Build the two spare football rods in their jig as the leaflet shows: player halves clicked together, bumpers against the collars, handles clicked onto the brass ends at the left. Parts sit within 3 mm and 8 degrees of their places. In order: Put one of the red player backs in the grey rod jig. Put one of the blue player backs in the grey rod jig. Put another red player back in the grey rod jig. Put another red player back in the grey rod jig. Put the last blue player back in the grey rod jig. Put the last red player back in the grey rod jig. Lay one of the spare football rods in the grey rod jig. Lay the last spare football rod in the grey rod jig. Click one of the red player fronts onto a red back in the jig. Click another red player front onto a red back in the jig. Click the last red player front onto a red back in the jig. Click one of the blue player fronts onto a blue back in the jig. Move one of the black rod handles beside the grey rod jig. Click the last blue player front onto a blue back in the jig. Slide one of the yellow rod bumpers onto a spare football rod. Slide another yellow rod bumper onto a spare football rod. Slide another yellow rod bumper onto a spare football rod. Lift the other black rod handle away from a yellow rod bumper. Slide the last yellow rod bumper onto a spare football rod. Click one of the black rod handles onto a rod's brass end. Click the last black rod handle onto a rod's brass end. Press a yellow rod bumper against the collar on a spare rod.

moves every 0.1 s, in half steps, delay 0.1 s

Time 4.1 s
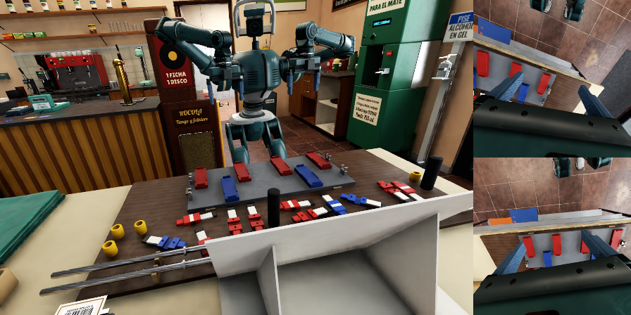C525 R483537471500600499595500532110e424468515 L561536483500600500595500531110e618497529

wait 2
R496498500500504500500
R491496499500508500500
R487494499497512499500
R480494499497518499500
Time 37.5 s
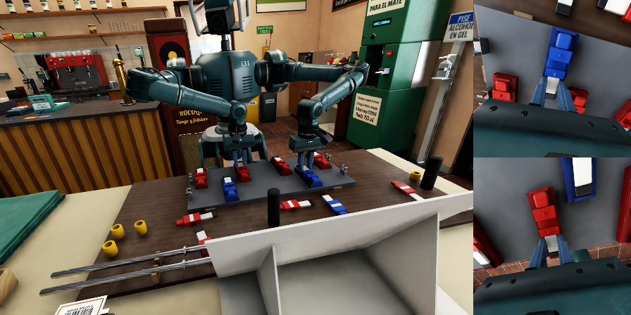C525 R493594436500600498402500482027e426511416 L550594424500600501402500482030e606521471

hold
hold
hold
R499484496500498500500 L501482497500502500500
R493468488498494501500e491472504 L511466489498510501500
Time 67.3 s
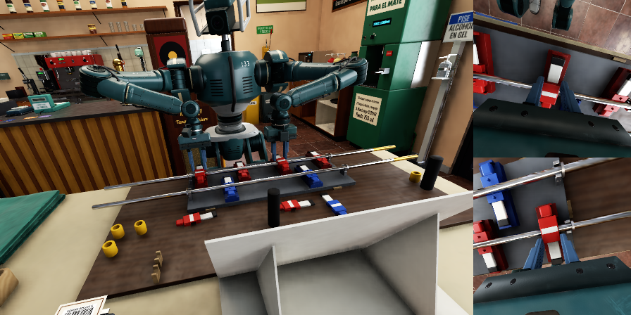C525 R455589425505596472402500481032e384507431 L531591442499600499598501518033e601518464

R500508500
R498506501
hold
hold
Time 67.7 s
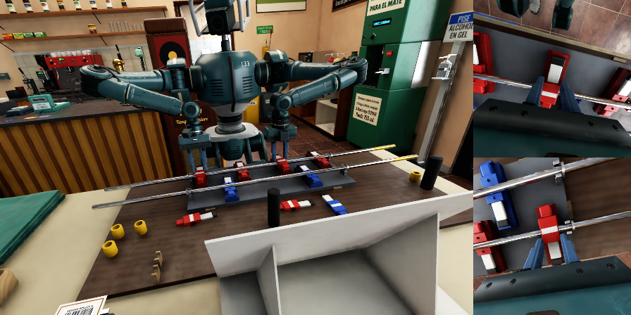C525 R455590425505595471402500481032e384507431 L531591442499600499598501518033e601518464

hold
R498504501503500501514 L500504500502500499514
R498504501503500501509 L500504500502500499513
R500504500500500500500
hold
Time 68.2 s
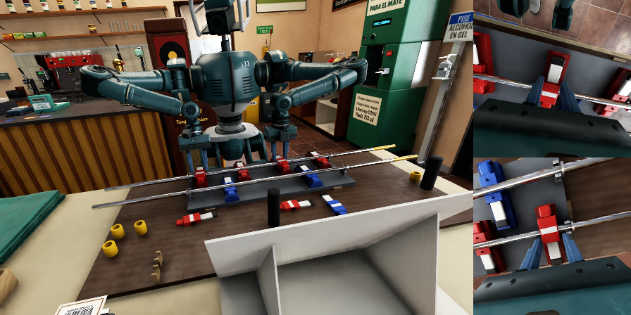C525 R455590425505596471402499481041e384507431 L531591442499600500598501518033e601518464

hold
hold
hold
hold
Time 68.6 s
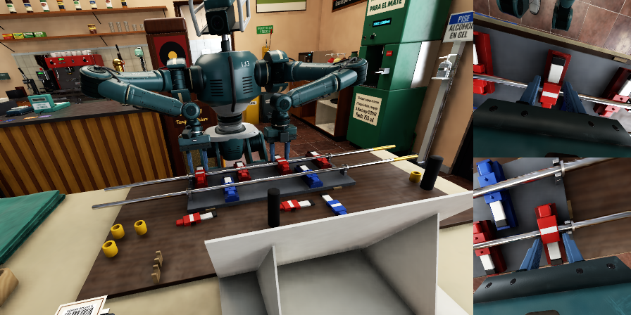C525 R455590425505596471402500481041e384507430 L530591442500600500598500518046e600518464

hold
hold
R502482493505500502500 L500484496500496500500
R502462482514500503500 L501468487500490500500
R504450471531500508500e496478506 L503464452500470500500
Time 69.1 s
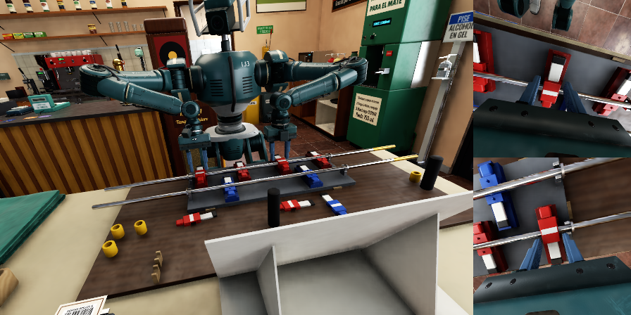C525 R455586423504597476402499481041e384504431 L531588440500600500598500522046e600517464

R504446466544500509500e504488499 L505472417500446500500
R508454469536500504500e511486496 L508484401500432500500
R507468478 L508494401500426500500
R504484488504500500500 L507498405500424500500
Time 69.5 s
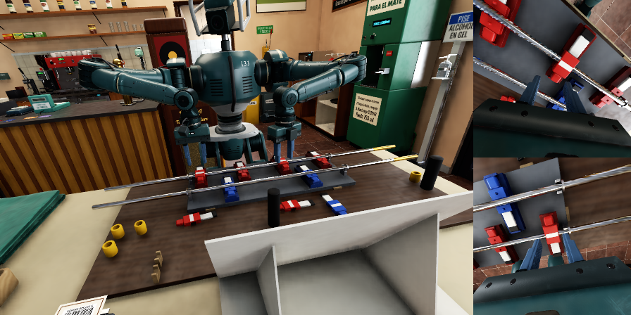C525 R456577417500600498402500481041e385501431 L532584421500600500577500563046e596515459

R500496496 L506500408500424500500
L505502411500424500500
L506502408497424499500e458502467
L507504404497424499500e450500463
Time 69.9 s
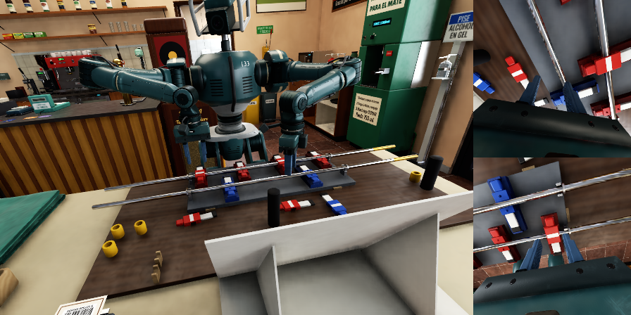C525 R456576416500600499402500481041e385501431 L533584401500600501530499595046e587516452

L507510405498430501500
L504530426498440501500
L501548452497454499500
L502546476499474498500
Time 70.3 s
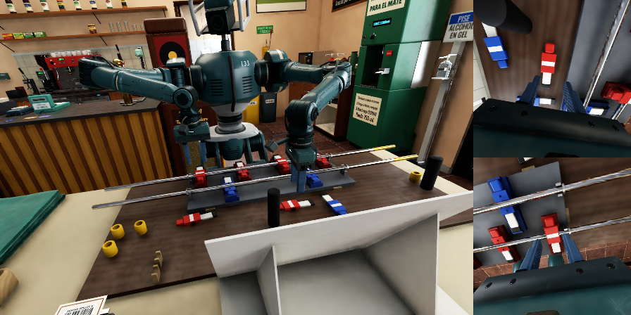C525 R456576416500600499402500481041e385501431 L534590385500600500485500599046e577520445

L502534493
hold
L500506500
L500500500
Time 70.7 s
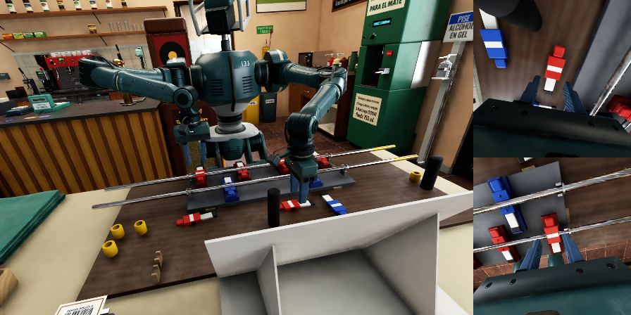C525 R456576417500600499402500481041e385501431 L534594384500600501482499598046e575523445

hold
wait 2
L500508500
L500518500
L500528500
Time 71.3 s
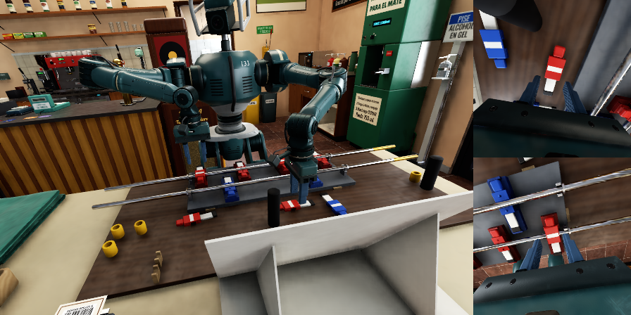C525 R456576417500600499402500481041e385501431 L534596384500600501482500598046e575523445

L500528500498500501500
L500524500
L500514500
hold
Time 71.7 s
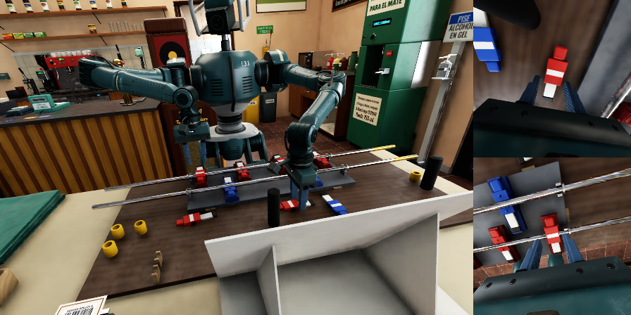C525 R456576417500600499402500481041e385501431 L534601384500600500482500598046e574526445

hold
L500500500500500500460
L500500500500500500460
L500500500500500500460
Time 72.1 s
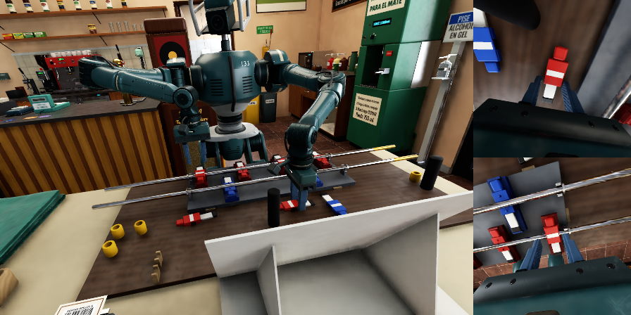C525 R456576417500600499402500481041e385501431 L534601384500600500482500598034e574526445

hold
hold
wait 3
L500480500
L501458504500496500500
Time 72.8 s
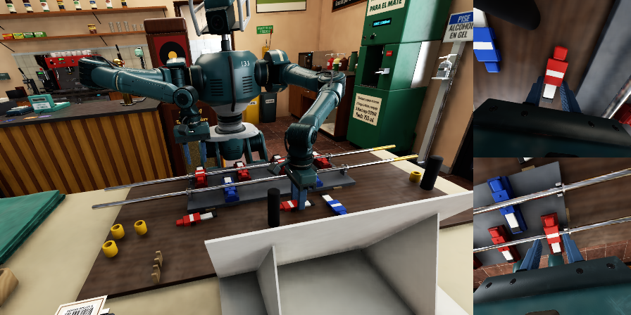C525 R456576416500600499402500481041e385501431 L534599384500600500482500598033e575525445

L512428521500476500500
L526416548500454500500
L542436578500434500500
L556468603503424501500
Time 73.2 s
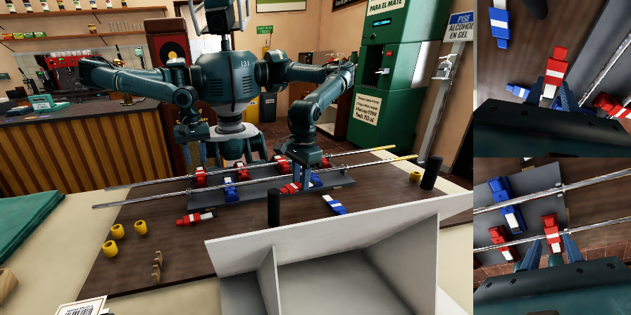C525 R456576417500600499402500481041e385501431 L539585394501600499453501588033e587517451

L561492612503420501500
Re498500501 L558500611503418501500e581488585
L558502609503416501500e575490592
L558502609503418501500e565498595
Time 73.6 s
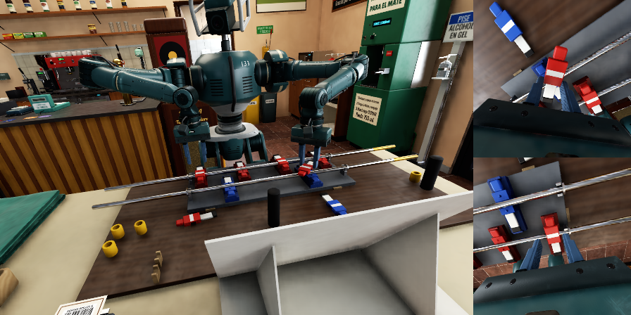C525 R456576417500600499402500481041e385501431 L552583417500600499411500546033e605514469

L562502615502418499500e563502611
L562504615502424499500e556504620
L554506604502438499500e543508614
L545508586502454499500e529508600
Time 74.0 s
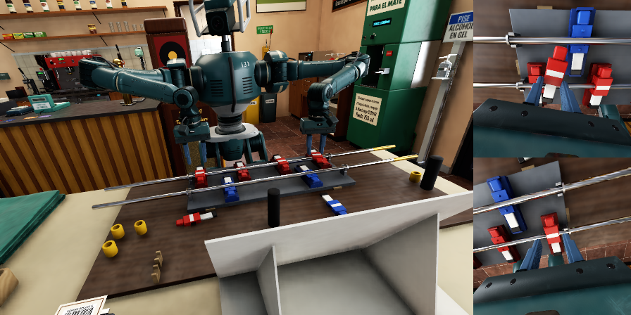C525 R456576417500600499402500481041e385501431 L564584441500600499400500494033e616515494

L530516557502474499500e517508568
L516518530
L506512511
hold
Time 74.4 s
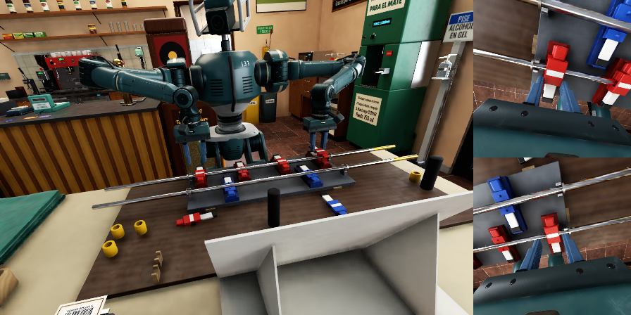C525 R456576416500600499402500481041e385501431 L569587449500600500402500482033e618517503

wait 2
L503502501
L503504501501498502500
L503506501
L500508500
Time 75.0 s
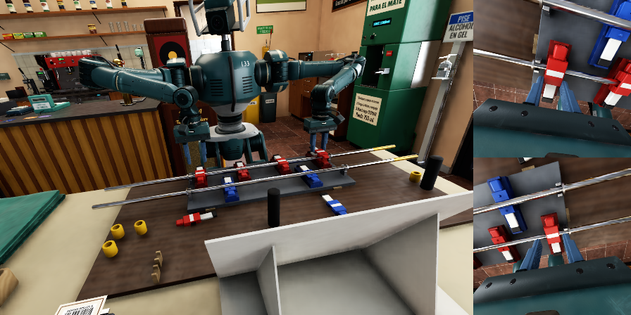C525 R456576417500600499402500481041e385501431 L569588449499600501402500481033e618517504

L500512500
L500514500
L500512500
L500510500
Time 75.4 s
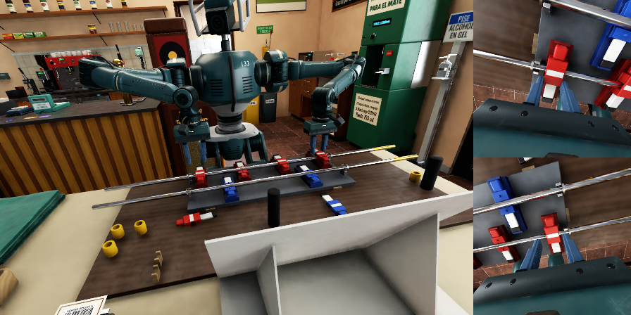C525 R456576417500600499402500481041e385501431 L569590449499600501402499481033e618518503

L500510500
L501510502
L501510502
hold
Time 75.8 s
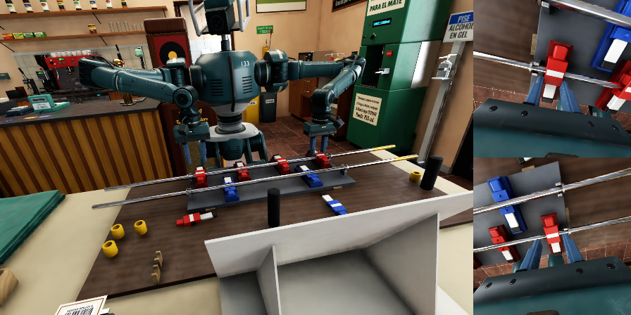C525 R456576417500600499402500481041e385501431 L569591449500600500402500481033e618518503

hold
L503502501
L503494501
hold
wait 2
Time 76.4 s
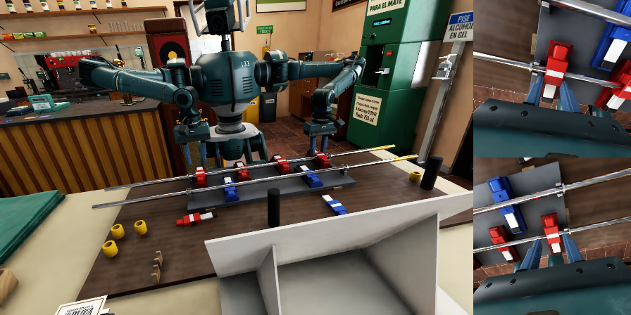C525 R456576416500600499402500481041e385501431 L569591449499600501402499482033e618518503

hold
L503500501
L503506501499500498514
L503506501499500498506
L500504500500500500500
hold
